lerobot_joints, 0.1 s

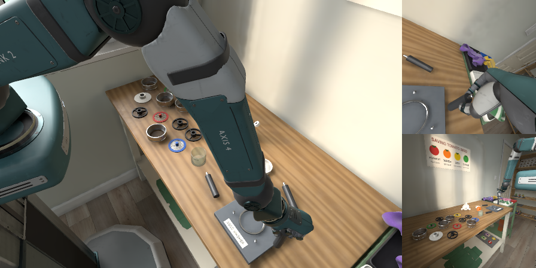R joints 35 59 100 -16 0, 548 -323 123, 0 0 -100, 82 -57 0, 9, tips 15 30 124, 15 62 125, 7 45 63. Torso joints 823. Camera 259 -436 718, 30 62 -72, 90 -43 0
{"j1.pos": 35.0, "j2.pos": 59.1, "j3.pos": 99.9, "j4.pos": -15.9, "j5.pos": -0.4, "grip.pos": 9, "thumb_x.pos": 14.9, "thumb_y.pos": 29.8, "thumb_z.pos": 123.9, "index_x.pos": 15.4, "index_y.pos": 61.7, "index_z.pos": 125.1, "middle_x.pos": 6.9, "middle_y.pos": 44.9, "middle_z.pos": 63.4, "t1.pos": 823.4}

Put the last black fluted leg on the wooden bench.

{"j1.pos": 35.0, "j2.pos": 61.5, "j3.pos": 92.9, "j4.pos": -11.4, "j5.pos": -0.4, "grip.pos": 0, "thumb_x.pos": 15.6, "thumb_y.pos": 37.7, "thumb_z.pos": 122.0, "index_x.pos": 16.6, "index_y.pos": 53.2, "index_z.pos": 122.4, "middle_x.pos": 6.9, "middle_y.pos": 44.9, "middle_z.pos": 63.3, "t1.pos": 823.4}
